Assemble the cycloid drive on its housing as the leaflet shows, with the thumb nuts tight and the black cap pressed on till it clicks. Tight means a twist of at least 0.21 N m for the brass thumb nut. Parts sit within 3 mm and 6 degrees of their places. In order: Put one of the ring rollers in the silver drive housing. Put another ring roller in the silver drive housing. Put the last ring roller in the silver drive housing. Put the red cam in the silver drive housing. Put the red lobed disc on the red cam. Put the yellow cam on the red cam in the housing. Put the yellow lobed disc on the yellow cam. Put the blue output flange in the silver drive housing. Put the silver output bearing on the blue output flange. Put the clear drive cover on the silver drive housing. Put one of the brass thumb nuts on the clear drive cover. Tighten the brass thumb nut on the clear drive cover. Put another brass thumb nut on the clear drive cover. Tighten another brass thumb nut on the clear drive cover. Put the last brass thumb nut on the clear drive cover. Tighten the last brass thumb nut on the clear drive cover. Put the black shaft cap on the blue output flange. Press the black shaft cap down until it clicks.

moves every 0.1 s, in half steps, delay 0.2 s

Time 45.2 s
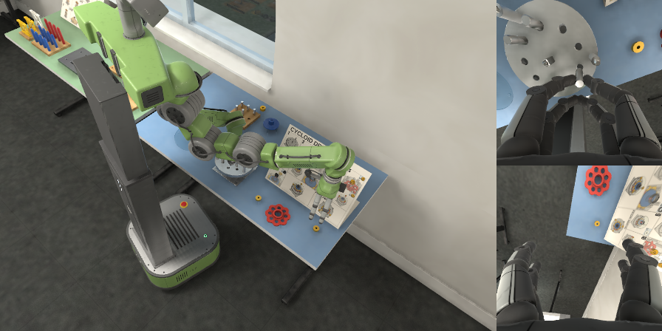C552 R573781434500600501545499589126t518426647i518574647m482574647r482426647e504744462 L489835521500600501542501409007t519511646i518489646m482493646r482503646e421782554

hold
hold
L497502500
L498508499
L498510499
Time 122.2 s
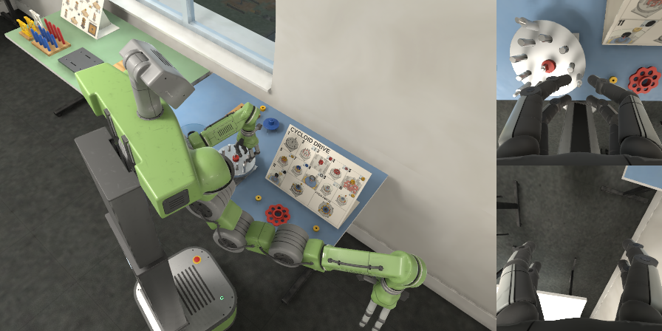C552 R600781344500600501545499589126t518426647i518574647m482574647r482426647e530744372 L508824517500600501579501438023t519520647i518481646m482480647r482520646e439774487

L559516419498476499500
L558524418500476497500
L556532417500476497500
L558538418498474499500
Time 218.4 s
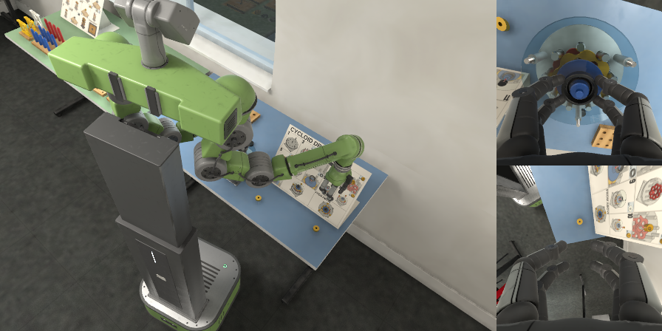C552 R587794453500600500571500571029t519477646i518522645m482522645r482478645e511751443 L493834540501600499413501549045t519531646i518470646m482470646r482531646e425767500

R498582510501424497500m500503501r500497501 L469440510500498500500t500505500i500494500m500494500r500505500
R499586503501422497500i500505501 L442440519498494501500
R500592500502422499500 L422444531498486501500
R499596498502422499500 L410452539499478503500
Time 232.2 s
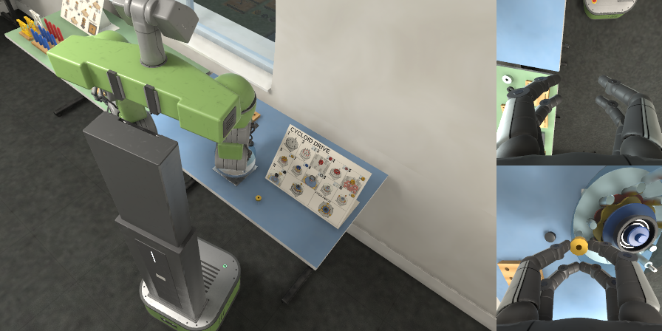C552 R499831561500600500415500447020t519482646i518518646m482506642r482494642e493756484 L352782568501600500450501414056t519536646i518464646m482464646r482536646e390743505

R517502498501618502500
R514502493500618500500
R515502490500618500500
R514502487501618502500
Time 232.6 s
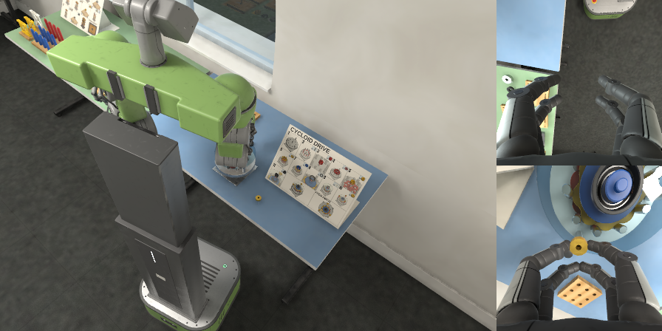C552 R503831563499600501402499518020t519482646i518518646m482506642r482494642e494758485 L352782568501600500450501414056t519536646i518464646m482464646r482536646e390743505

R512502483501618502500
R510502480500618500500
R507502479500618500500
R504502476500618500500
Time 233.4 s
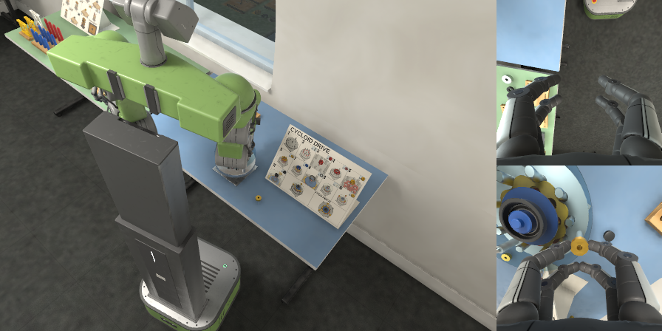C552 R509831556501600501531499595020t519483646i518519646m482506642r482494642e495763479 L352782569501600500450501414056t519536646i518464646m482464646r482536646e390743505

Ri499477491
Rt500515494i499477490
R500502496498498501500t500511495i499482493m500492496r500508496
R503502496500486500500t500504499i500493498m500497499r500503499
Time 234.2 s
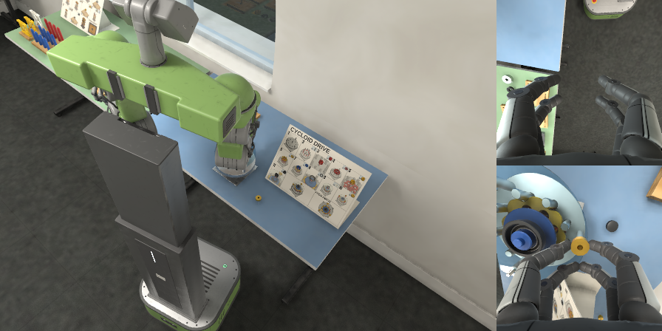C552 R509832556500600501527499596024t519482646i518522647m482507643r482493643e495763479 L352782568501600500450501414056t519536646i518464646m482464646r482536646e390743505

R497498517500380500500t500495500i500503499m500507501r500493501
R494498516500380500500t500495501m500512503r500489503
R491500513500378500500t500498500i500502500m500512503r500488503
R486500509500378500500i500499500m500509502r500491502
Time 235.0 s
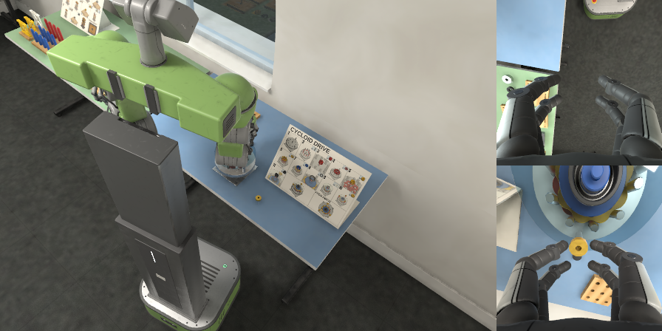C552 R502832563499600500400499508032t518476646i518524646m482522646r482477646e494757485 L352782569501600500450501414056t519536646i518464646m482464646r482536646e390743505

R482500491500380500500
R487498486500380500500e494490492
R489498481500380500500e497490488
R492498479500380500500e498494486
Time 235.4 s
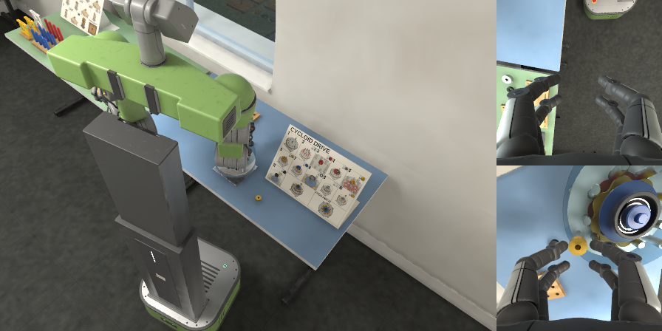C552 R498832560499600499430499428032t518476646i518524647m482523647r482476647e493756484 L352782569501600500450501414056t519536646i518464646m482464646r482536646e390743505

R497498479500378500500e498496486
R500498478500378500500e499494485
R505498478500380500500
R510498480500380500500
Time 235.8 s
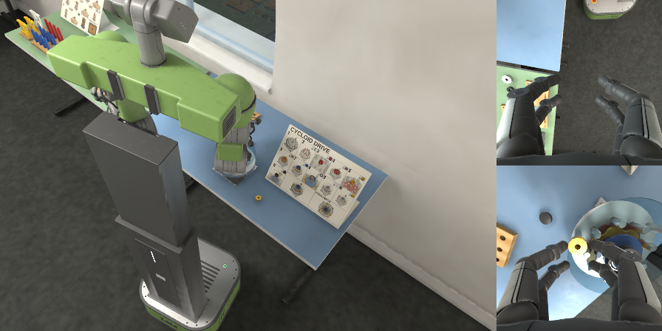C552 R497832555500600499512499401032t518476646i518524647m482523647r482476647e492755480 L352782568501600500450501414056t519536646i518464646m482464646r482536646e390743505

R514500482500380500500
R515500486500380500500
R517498490500380500500
R519498493500378500500
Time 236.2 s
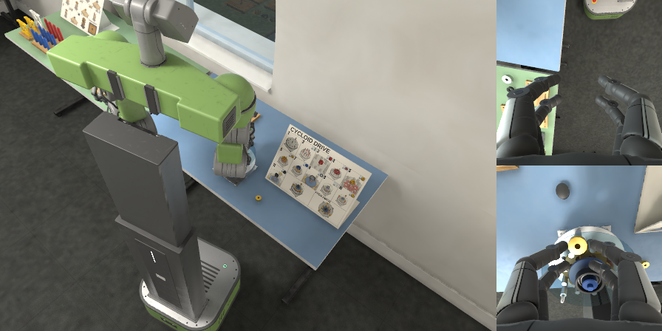C552 R501832551501600500584499446032t518476646i518524647m482523647r482476647e493753478 L352782568501600500450501414056t519536646i518464646m482464646r482536646e390743505

R520500495500380500500
R520500499500380500500
R517498503500388500500e507480514
R511496504500428500500
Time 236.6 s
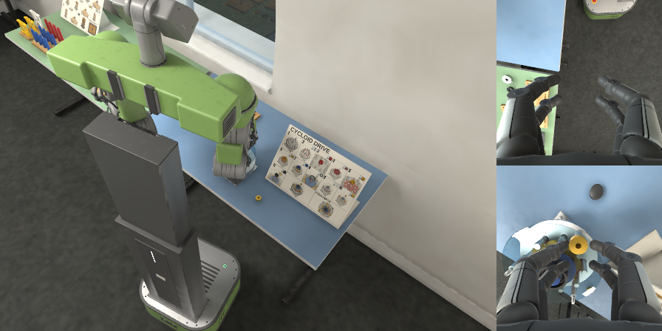C552 R507832551501600500595499531032t518476646i518524647m482523647r482476647e494751478 L352782568501600500450501414056t519536646i518464646m482464646r482536646e390743505

hold
R501498497500496500500
hold
hold
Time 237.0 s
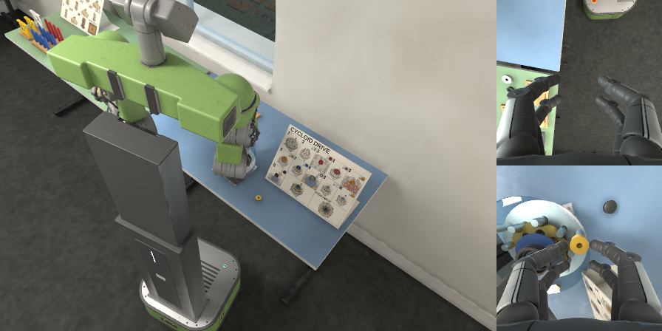C552 R508831553501600500581499559032t518476646i518524647m482523647r482476647e495749480 L352782568501600500450501414056t519536646i518464646m482464646r482536646e390743505

R500500500500502500500t500502500i500496500m500497500r500503500
R498500501500506500500t500508500i500494500m500495500r500505500
R498498501500510500500t500504500i500494500r500505500
R499498498500514500500t500505500i500499499m500495500r500505500
R497498495502528499500t500499500m500495500r500505500
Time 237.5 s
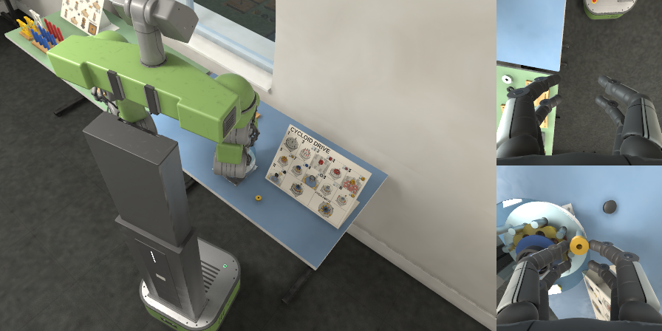C552 R508832553501600500583499556025t518480647i518521647m482520647r482480647e495749480 L352782568501600500450501414056t519536646i518464646m482464646r482536646e390743505

R494498492502550499500t500506498i500490497m500493498r500507498
R488496494500580500500t500516493i500477491m500481491r500519491
R483498497500604500500t500524489i500466484m500472484r500528484
R480498501500614500500i500467483m500478487r500523487
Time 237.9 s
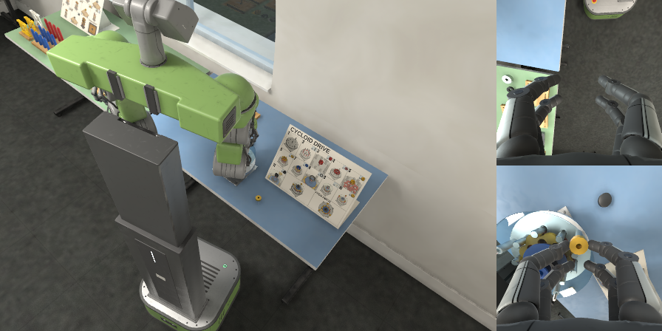C552 R506831552501600500597499523021t518481646i518518646m482510644r482490644e494751479 L352782568501600500450501414056t519536646i518464646m482464646r482536646e390743505

R481496502501616502500i500468484m500483491r500518491
R483498506501618502500t501521491i500468485m500484492r500516492
R485498510500618500500i500469485m500485492
R488498512500618500500t501520492i500470486m500486493r500514493
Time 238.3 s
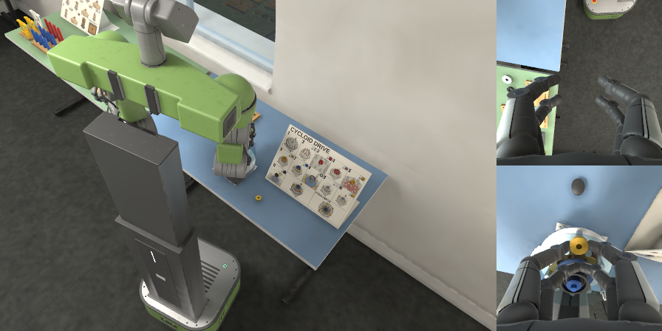C552 R500832552500600499574499433020t518482646i518518646m482505642r482495642e493753479 L352782568501600500450501414056t519536646i518464646m482464646r482536646e390743505

R491500513502618499500t500519492i500471486
R494500514502618499500t500518493i500472488m500487494r500513494
R499500516500616500500i500473488m500488494r500512494
R502500514500618500500t500517493i500474489m500489495r500511495
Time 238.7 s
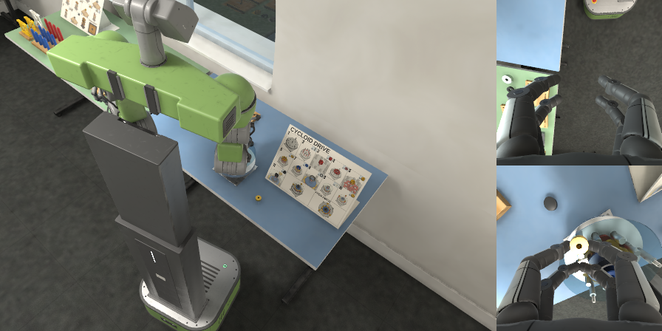C552 R497832555500600499508499400020t518482646i518518646m482505642r482495642e492755481 L352782569501600500450501414056t519536646i518464646m482464646r482536646e390743505

R505500515500618500500t500516493i500475489m500490495r500510495
R511500513500618500500i500476490m500491496
R513500509500618500500t500516494r500509496
R516500506500618500500t500516494i500477491
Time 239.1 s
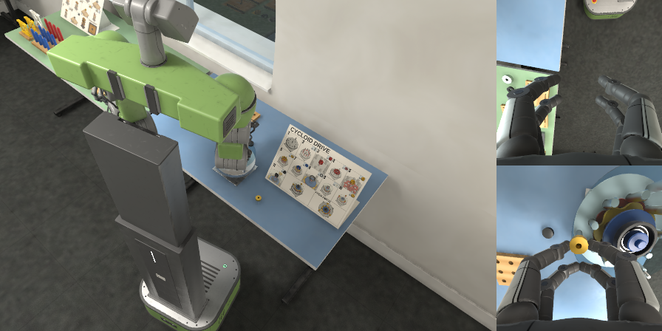C552 R498832561499600499430499429020t518482646i518518646m482506642r482494642e493756485 L352782569501600500450501414056t519536646i518464646m482464646r482536646e390743505

R518500500500618500500m500491496
R521500497502618499500t500516494i500478491m500492496r500508496
R519500493502620499500
R517498490500618500500t500515494i500479491r500507496
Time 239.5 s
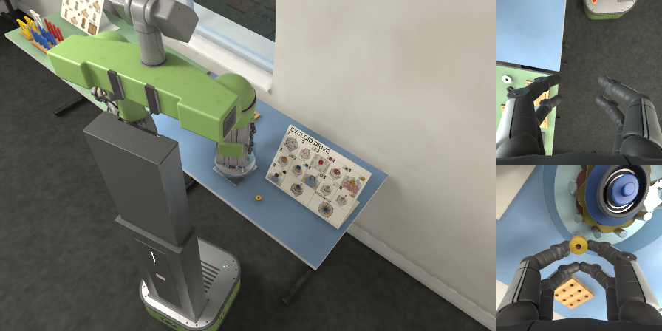C552 R503832563499600500402499518020t518481647i518517646m482506642r482494642e494757486 L352782569501600500450501414056t519536646i518464646m482464646r482536646e390743505

R516498488501618502500i500480492m500493497r500507497
R513498485500618500500
R509498482500618500500
R506498480500618500500
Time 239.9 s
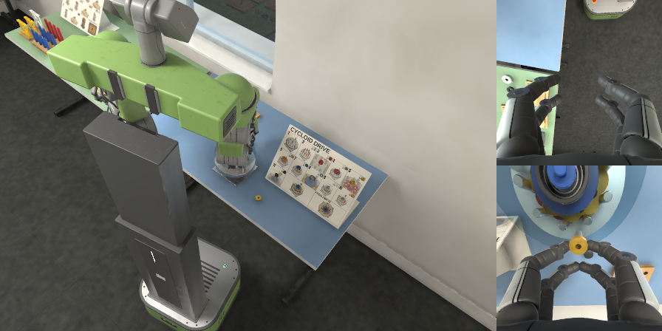C552 R507832562500600501441499581020t518481647i518517646m482506642r482494643e495759484 L352782569501600500450501414056t519536646i518464646m482464646r482536646e390743505

R500498478500618500500
R496498478500618500500
R494498478500610500500
R495498485500570500500
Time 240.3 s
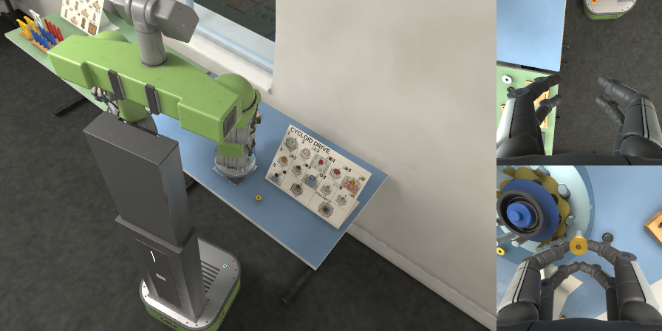C552 R509832557501600501523499597020t517482647i518518647m482506642r482494643e495762480 L352782569501600500450501414056t519536646i518464646m482464646r482536646e390743505

R497498493500526500500t501513495m500494497r500506497
hold
hold
R500500500501486502500t500510496i500484494m500496498r500504498
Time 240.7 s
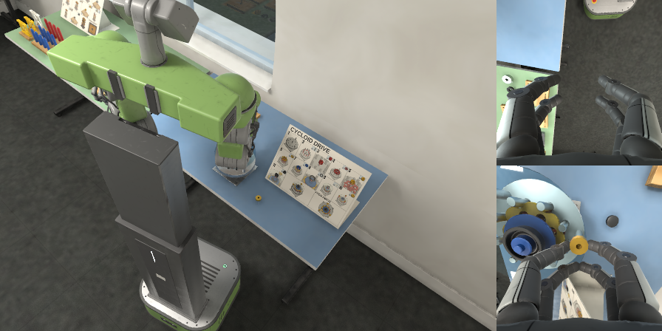C552 R509832555501600500552499585020t518482647i518518647m482506642r482494643e495763479 L352782568501600500450501414056t519536646i518464646m482464646r482536646e390743505

R501500502501466502500t500503499i500495498m500499499r500502499
R502498508500430500500t500499500i500501500m500501500r500499500
R502498514500396500500t500499500i500501500m500501500r500499500
R500500518500380500500t500498500i500501500m500501500r500498500e502478523
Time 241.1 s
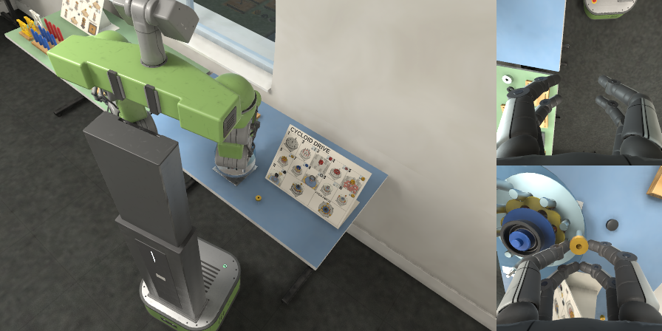C552 R509832557501600501529499596023t518481647i518520647m482507643r482493643e495763480 L352782568501600500450501414056t519536646i518464646m482464646r482536646e390743505

R497500517500378500500t500498500i500501500m500502500r500498500
R494500514500378500500t500495500i500504500m500508501r500492501
R493498512500380500500i500503500m500512503r500488503
R486498509501380502500t500498500m500512503r500488503
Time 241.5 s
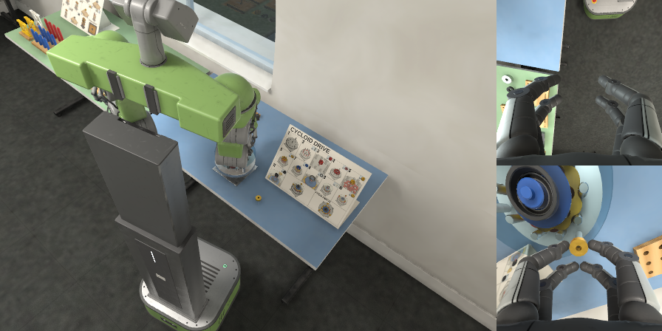C552 R507832562500600500444499583029t518477647i518522647m482510643r482490643e495759484 L352782569501600500450501414056t519536646i518464646m482464646r482536646e390743505

R481496507501380502500m500509502r500491502
R481498502500378500500m500505501r500495501
R481498498502378499500t500501500m500503501
R481500493500378500500
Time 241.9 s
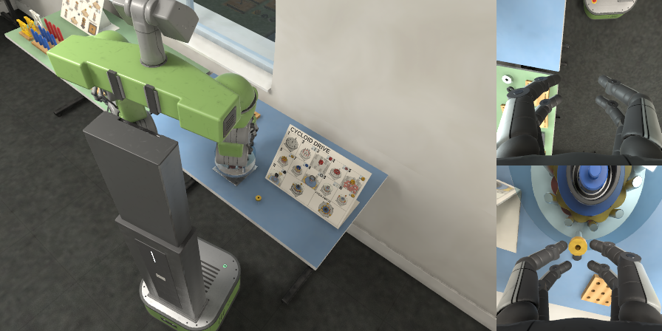C552 R502832563499600500400499498033t518475647i518524647m482523646r482477646e494757486 L352782568501600500450501414056t519536646i518464646m482464646r482536646e390743505

R482498491500380500500e494488496
R487498486500380500500
R490496483501380502500r500499500
R492498479501380502500
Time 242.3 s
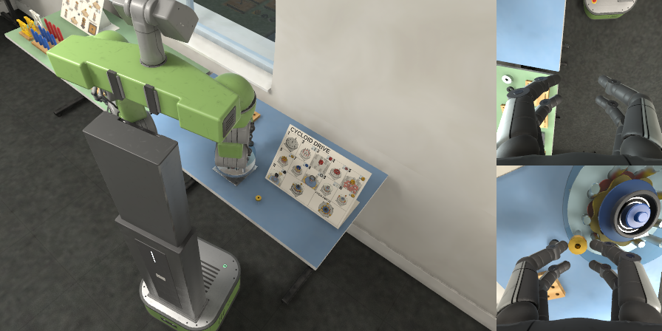C552 R498832560500600499430499429032t518476647i518524647m482524647r482477646e493755485 L352782569501600500450501414056t519536646i518464646m482464646r482536646e390743505

R496498478500378500500
R500498478500378500500
R506498480500380500500
R508500480500380500500
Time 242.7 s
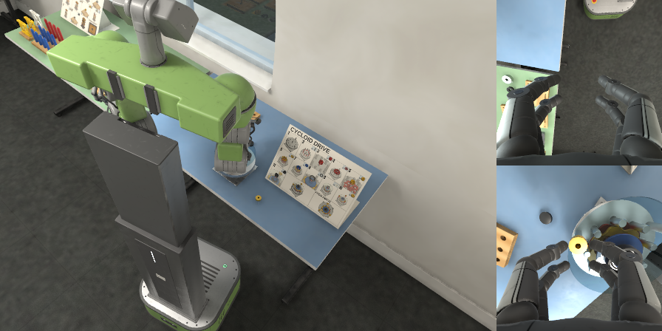C552 R498831554500600499522499402032t518476647i518524647m482524647r482476646e492755481 L352782568501600500450501414056t519536646i518464646m482464646r482536646e390743505

R511500481500378500500e504486489
R515498484500380500500
R518498487500380500500
R519498493500380500500
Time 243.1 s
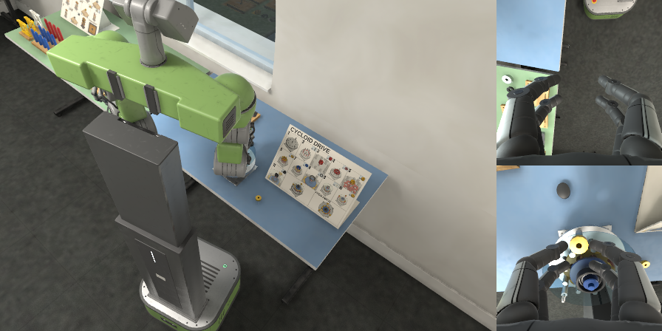C552 R501831551501600499584499446032t518476647i518524647m482524647r482476646e493753478 L352782569501600500450501414056t519536646i518464646m482464646r482536646e390743505

R521500497500378500500
R521500501500378500500
R517500503500388500500
R511498504500428500500
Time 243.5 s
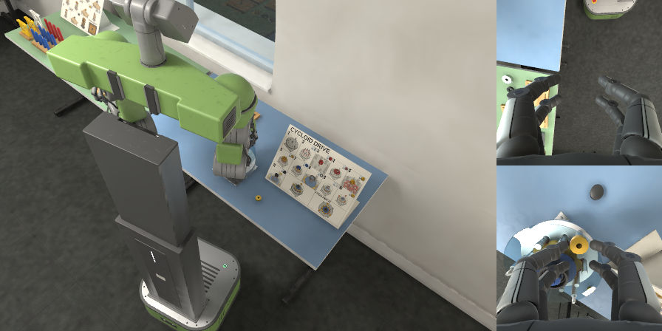C552 R506832552501600500595499531032t518476647i518524647m482524647r482476646e494751479 L352782568501600500450501414056t519536646i518464646m482464646r482536646e390743505

R504498500500472500500
hold
hold
R499500498500504500500t500504499i500496499m500497500r500502500
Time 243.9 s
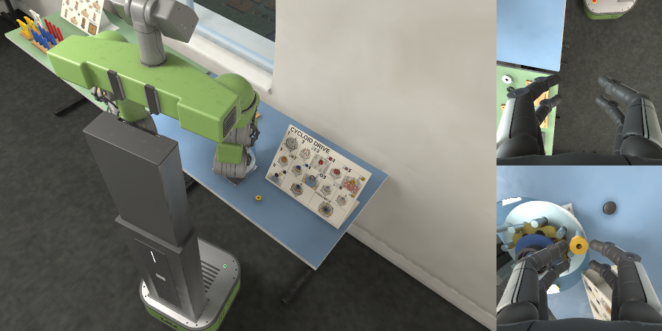C552 R508832553501600500580499560032t518476647i518524647m482524647r482476646e495750480 L352782569501600500450501414056t519536646i518464646m482464646r482536646e390743505

R499500498500506500500t500506499i500494499m500495500r500508500
R498500496500508500500t500505500i500494500r500509500
R498498496500514500500t500504500i500495500m500495500r500504500
R497498495500530500500t500499500i500501500m500495500r500504500
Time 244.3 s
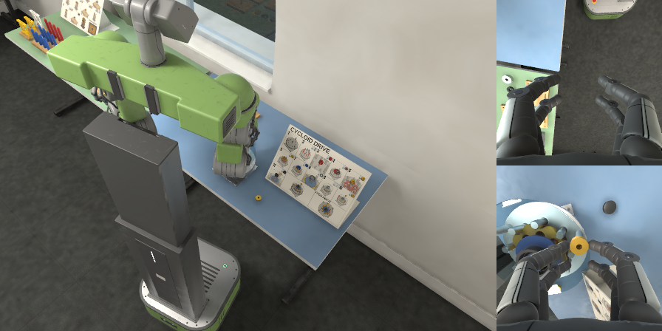C552 R508832553501600500582499557024t518480646i518520647m482520647r482482646e495750480 L352782568501600500450501414056t519536646i518464646m482464646r482536646e390743505

R495500494500550500500t500505498i500493497m500494498r500506498
R490500494500580500500t501514494i500479491m500482492r500519492
R487498495502604499500t501523490i500468484m500473485r500528485
R484498499502614499500t500524489i500467483m500476486r500524486
